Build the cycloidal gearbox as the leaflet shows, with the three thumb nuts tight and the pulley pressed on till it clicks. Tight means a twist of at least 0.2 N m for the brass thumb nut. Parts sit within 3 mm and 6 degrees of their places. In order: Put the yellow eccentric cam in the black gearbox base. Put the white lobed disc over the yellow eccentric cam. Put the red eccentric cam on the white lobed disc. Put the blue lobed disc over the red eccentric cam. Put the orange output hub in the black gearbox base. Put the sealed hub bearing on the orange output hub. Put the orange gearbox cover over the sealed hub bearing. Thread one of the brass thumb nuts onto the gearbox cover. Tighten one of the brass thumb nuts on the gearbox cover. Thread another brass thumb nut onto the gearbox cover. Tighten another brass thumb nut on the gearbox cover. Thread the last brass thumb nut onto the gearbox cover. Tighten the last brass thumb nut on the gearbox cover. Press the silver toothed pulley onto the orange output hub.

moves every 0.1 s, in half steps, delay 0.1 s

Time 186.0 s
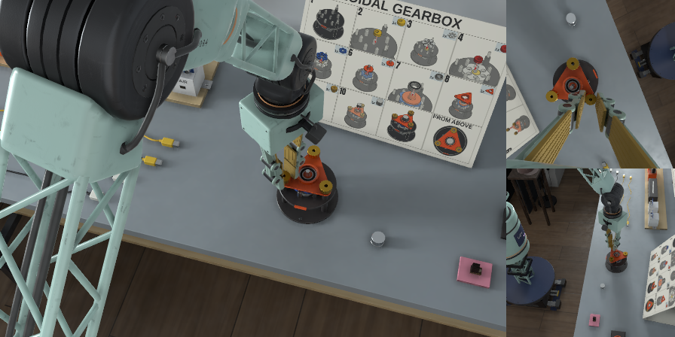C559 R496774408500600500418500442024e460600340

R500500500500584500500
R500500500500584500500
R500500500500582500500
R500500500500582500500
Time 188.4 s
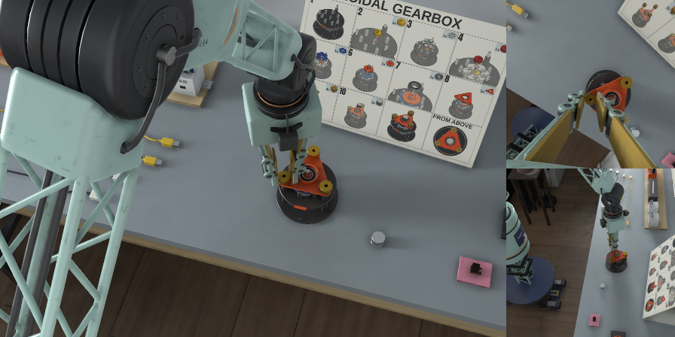C559 R496774408500600500600500508024e460600340

R500500500500554500500
R500500500500532500510
R500500500500514500508
hold
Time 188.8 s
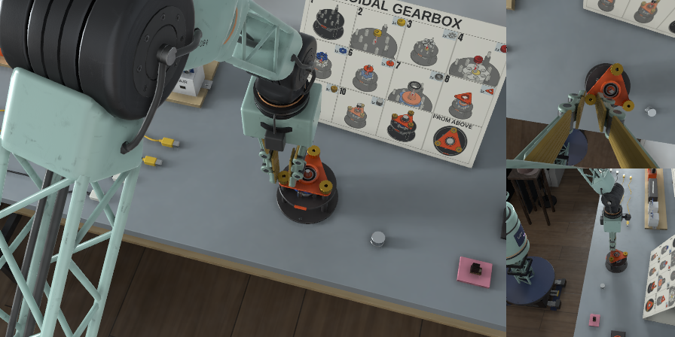C559 R496774408500600500596500473024e460600340

hold
hold
hold
R500500500500482500500
R500500500500450500500
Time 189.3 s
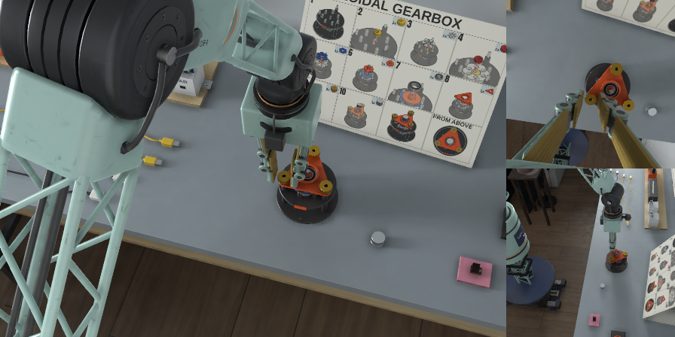C559 R496774408500600500596500473032e460600340

R500500500500426500500
R500500500500416500500
R500500500500416500500
R500500500500418500500
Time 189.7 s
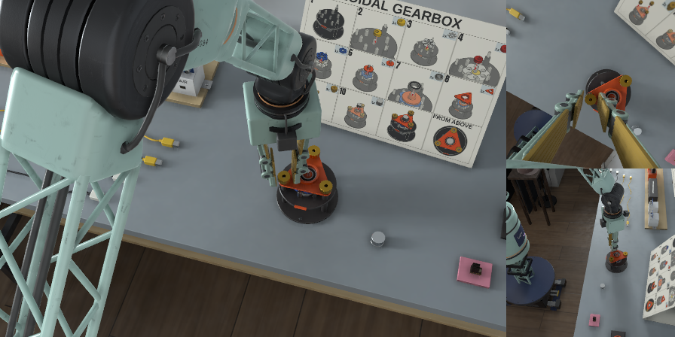C559 R496774408500600500598500519032e460600340

R500500500500418500500
R500500500500418500500
R500500500500416500500
R500500500500416500500
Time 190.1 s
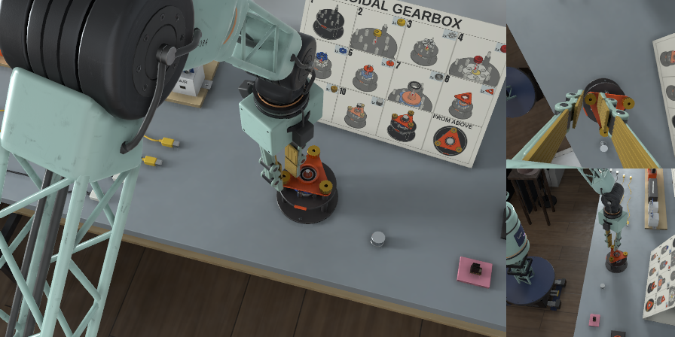C559 R496774408500600500569500572032e460600340

R500500500500418500500
R500500500500418500500
R500500500500418500500
R500498500500418500500
